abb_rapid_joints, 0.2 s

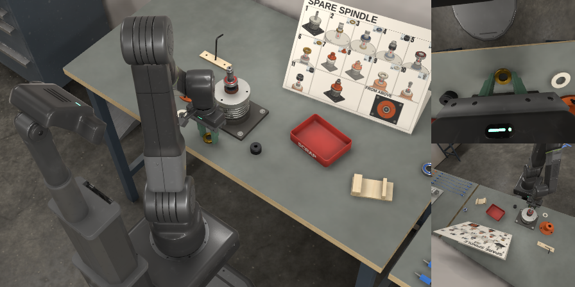R joints -36 24 119 0 37 36, 346 128 14, 0 0 -100, 0 100 0, 37. Torso joints 421. Base. Camera -405 -671 1349, 43 45 -78, 64 -77 -9
MoveAbsJ [-36.0,23.8,118.8,0.3,37.5,35.7], vmax, fine, tool0;
g_MoveTo 36.9;
Set_torso [421.0];
Set_base [0.0,0.0,0.0];

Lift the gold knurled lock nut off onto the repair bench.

MoveAbsJ [-36.2,23.7,119.3,-0.2,36.8,36.3], vmax, fine, tool0;
g_MoveTo 57.9;
